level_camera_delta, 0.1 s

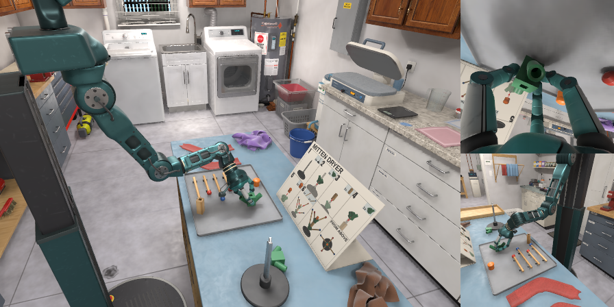R 89 790 947, 49 87 10, -20 0 98, 26, tips 0 -42 154, 10 6 153, -10 6 152. Base. Camera 834, 0 52 85, 100 -1 0

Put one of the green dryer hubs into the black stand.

R501496495500500500486t500515497i497498499m503498498 B500500500
